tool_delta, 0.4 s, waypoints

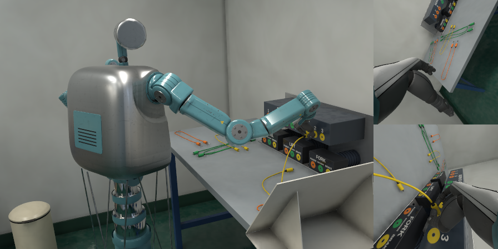R 465 489 1464, 47 87 17, -33 0 94, 4, tips 18 33 106, 18 59 108, 6 45 62. L -312 391 2058, -1 97 24, -100 0 -4, 96, tips 15 12 123, 21 -106 124, 4 -106 125. Base. Camera 653, -2 26 96, 100 7 0

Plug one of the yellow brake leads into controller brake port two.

R494502507499512499496t500503499i501495497m500500500 L500500500 B500500500
